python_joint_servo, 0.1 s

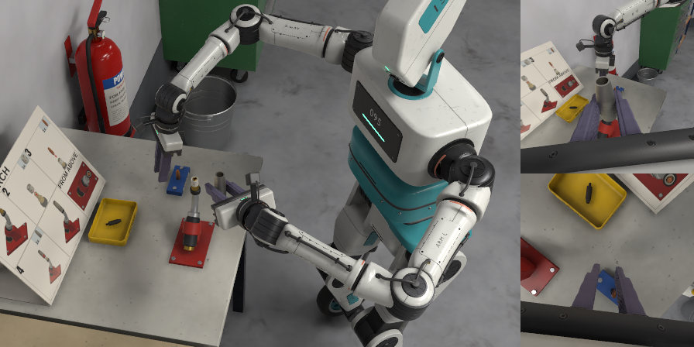R joints 92 47 -105 79 -91 69 -146, 581 -321 84, 17 -1 -99, -2 -100 0, 28. L joints 80 37 -76 92 124 -44 -47, 523 -47 287, 9 -90 -42, -100 -10 0, 26. Torso joints 374. Base. Camera 915 984 1516, -30 -61 -73, -91 41 3
right.servo_j([1.614, 0.816, -1.834, 1.372, -1.593, 1.208, -2.546])
right.gripper.move(0.028)
left.servo_j([1.393, 0.647, -1.331, 1.602, 2.166, -0.776, -0.818])
left.gripper.move(0.026)
torso.move(0.374)
base.move(0.000, 0.000, 0.000)

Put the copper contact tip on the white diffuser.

right.servo_j([1.619, 0.860, -1.835, 1.396, -1.520, 1.324, -2.591])
left.servo_j([1.395, 0.648, -1.331, 1.603, 2.166, -0.776, -0.816])
left.gripper.move(0.000)
